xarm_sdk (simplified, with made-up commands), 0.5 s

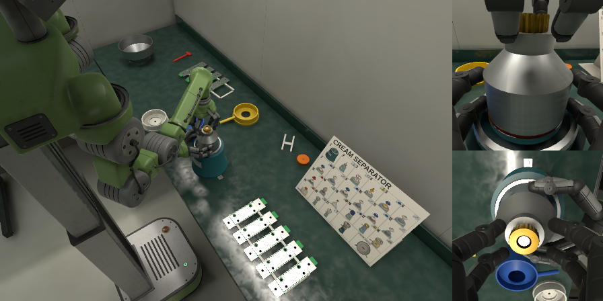R 448 41 1034, 0 0 -100, -100 -3 0, 44, tips 18 -30 147, 18 30 146, -18 30 147, -18 -30 147. L 440 41 959, 99 -13 -10, -13 -99 0, 88, tips 18 52 146, 18 -52 146, -18 -53 146, -18 52 146. Base. Camera 58 -735 1919, 34 54 -77, 83 -55 -2
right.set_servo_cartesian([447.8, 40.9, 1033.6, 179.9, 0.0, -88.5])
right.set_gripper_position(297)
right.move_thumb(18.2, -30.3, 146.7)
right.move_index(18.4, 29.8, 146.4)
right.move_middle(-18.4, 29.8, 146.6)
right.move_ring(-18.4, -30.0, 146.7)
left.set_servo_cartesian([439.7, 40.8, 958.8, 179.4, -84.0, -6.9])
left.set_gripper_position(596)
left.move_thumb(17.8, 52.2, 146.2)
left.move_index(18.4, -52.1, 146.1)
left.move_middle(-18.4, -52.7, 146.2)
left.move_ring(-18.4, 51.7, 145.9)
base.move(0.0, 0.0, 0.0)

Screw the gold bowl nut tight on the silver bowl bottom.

right.set_servo_cartesian([451.6, 39.7, 1036.6, 177.1, 1.3, -88.5])
right.set_gripper_position(300)
right.move_thumb(18.1, -30.4, 146.7)
right.move_index(18.4, 30.1, 146.2)
right.move_middle(-18.4, 30.4, 146.7)
right.move_ring(-18.4, -30.4, 146.4)
left.set_servo_cartesian([439.5, 40.6, 960.1, 179.6, -84.1, -7.1])
left.set_gripper_position(494)
left.move_thumb(18.0, 25.7, 143.6)
left.move_index(18.4, -14.0, 141.0)
left.move_middle(-18.4, -15.1, 141.3)
left.move_ring(-18.4, 16.8, 141.8)
